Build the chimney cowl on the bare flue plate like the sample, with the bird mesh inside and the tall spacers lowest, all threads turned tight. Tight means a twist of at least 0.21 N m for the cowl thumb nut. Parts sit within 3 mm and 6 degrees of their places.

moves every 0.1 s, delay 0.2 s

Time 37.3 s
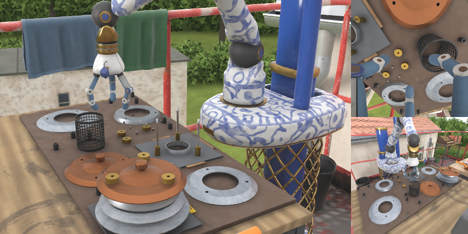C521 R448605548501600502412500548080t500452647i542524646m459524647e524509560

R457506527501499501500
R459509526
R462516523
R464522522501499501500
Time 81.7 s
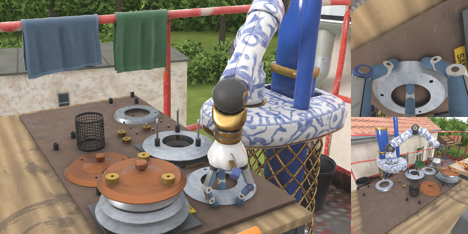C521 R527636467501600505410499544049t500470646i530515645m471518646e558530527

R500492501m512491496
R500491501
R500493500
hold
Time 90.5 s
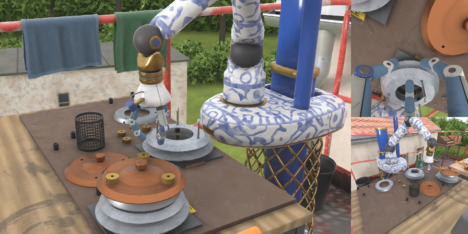C521 R482614505503600504454498589042t500471647i525515647m475515647e542513545

R461491462498518502500t500501500i499499500m502499500
R462493462498517503500t500504499i495497498m506497498
R464499464498516503500t500501500i501500500m501500500
R468507468498515502500t500503499i496498499m504498499
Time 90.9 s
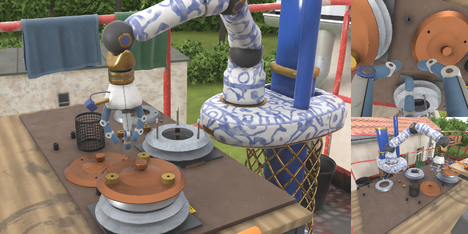C521 R465610488502600502480498598035t500474646i522513646m478513646e532527534

R477516476498511501500t500500501i501501501m499500501
R485524485498506501500t500501500i498499500m502499500
R492529492498503501500t500505499i494497498m506496498
R497531497t500500501i500500501m499501501
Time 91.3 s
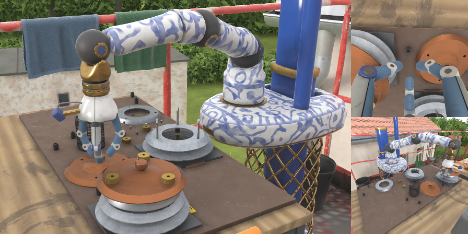C521 R454613477500600501498499600029t500477646i520511645m481511646e515547530

R499524499
R500515500t500497501
R500507500
hold
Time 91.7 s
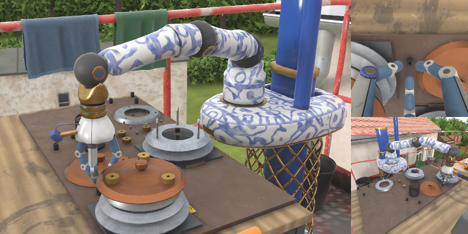C521 R452626475500600500501500600028t500477647i519511646m481511647e513554529

hold
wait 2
R500505501t500501500m501499500
R500510501t500504499i495497498m505497498
R500513501t500502500i498499500m502498500
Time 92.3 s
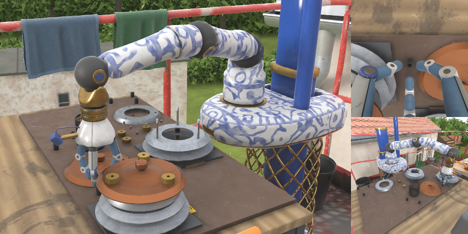C521 R452627475499600500501500600030t500476647i520511647m480512647e514554529

R500514501t500502499i498499499m502499499
R500511500t500505498i494497497m506496497
R500507500t500504500i497498500m503498500
hold
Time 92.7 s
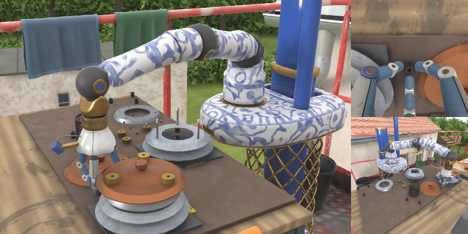C521 R452633475499600500501500600024t500479646i517510646m483510646e514556528

Rt500502501i500500502m501500502
R500500500t500503501i498499501m503499501
Rt500504501i497498501m504498501
Rt500504500i496498500m504497500
R500499500i496497500m503498500
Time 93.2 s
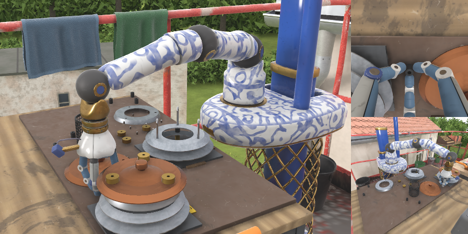C521 R452634475499600500501500600015t500484646i514508646m487508647e514557528

R500494500t500505498i495497497m506496497
R500488500t500509495i489494493m512493492
R500487501t500514493i484491489m518490488
R500489501t500513493m517490489
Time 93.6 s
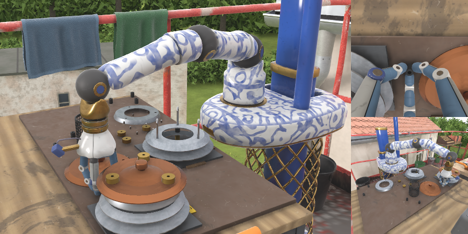C521 R452634475499600500501500600011t500486647i512507647m488507648e514556528

R500493500i485492491
hold
hold
R501493501
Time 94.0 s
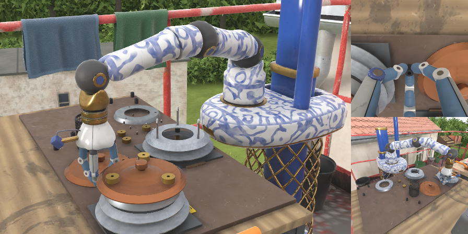C521 R452629475499600500501500600009t500488646i511506646m489506647e514554528

R502485503500499500500
R507480511500495500500
R513477521500492500500e524463502
R521477531500488499500
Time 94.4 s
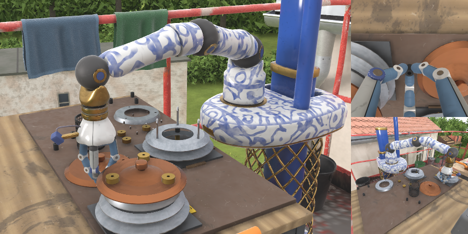C521 R452627475499600500500500600009t500488646i511506646m489506647e515552529

R525480538500485499500
R526482542501483500500
R526482542501483500500
R527482541501484499500
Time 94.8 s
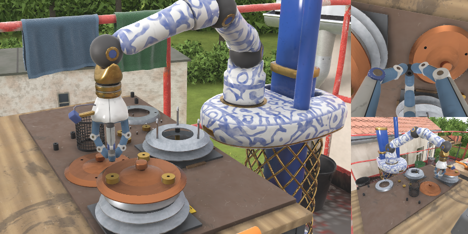C521 R459617486500600499486501599009t500488646i511506646m489506647e527532533

R526482541501484499500
R526482541501483500500
R526483541501483500500i485494491m516489489
R526485542501483499500
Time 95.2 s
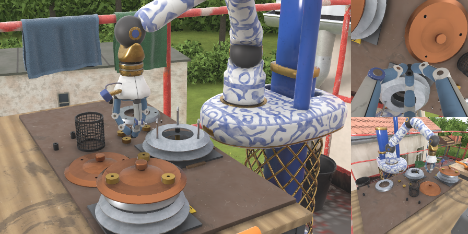C521 R472608506500600499459501591009t500488646i511506646m489506647e538514545

R526487543501483499500
R527492543501483500500
R527496543501482500500
R526498542501483499500
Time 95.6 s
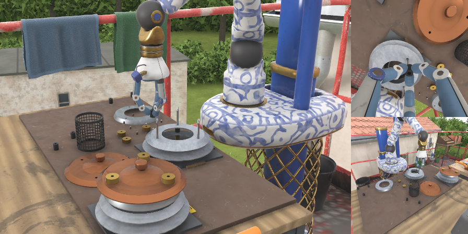C521 R484601525500600498437501577009t500488646i510506646m489506647e546500564

R524498540501484499500
R520500532501487500500
R514502523501491500500
R507505513501495500500
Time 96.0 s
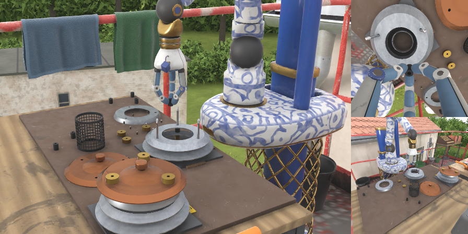C521 R496600543500600498419501558009t500488646i510506646m489506647e550494588

R502507505501498500500
R501505501
R500502500
hold
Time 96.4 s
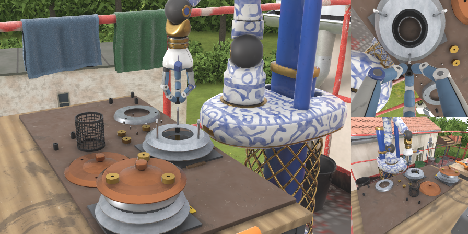C521 R500602550500600499414500551009t500488646i510506646m489506647e550493596

hold
R499500499
R499502499i486493492m517490489
R499503500
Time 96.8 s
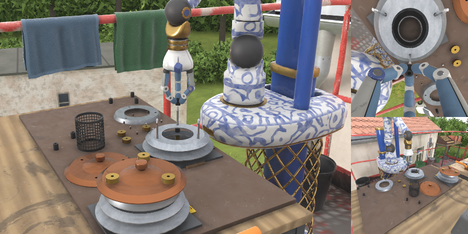C521 R500603550500600499414500551009t500488646i510506646m489506647e550493595

R500504500
R500507500
R500510500
R500516499
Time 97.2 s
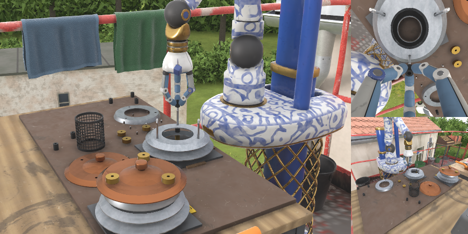C521 R499604549500600499414500551009t500488646i510506646m489506647e550493593

R500522499
R500524499e498504472
R500521500499500500500t500509495i490495494m513492492e498504475
R500515500t500503499i496498499m505497498
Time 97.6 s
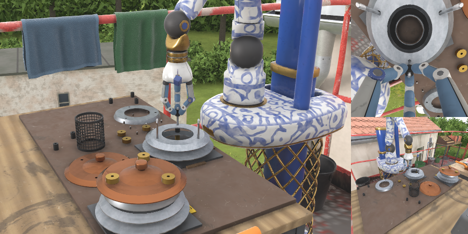C521 R499613549500600500414500551009t500488646i510506646m489506647e549494585

R500508500t500499500i501500500m500501500
R500503500t500499500i501501500m499501500
Rt500498499i501501499m499501499
Rt500498499i502501499m498501499
